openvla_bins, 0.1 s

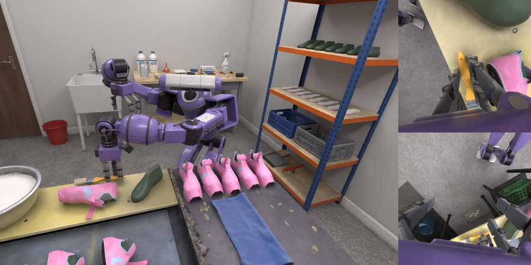R -411 -112 1176, -5 89 45, 89 24 -38, 128. L -379 194 960, -5 89 45, 22 45 -87, 22. Camera 663, 5 -89 -45

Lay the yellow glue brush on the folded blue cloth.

128 128 128 128 128 128 255 133 113 120 128 126 127 0
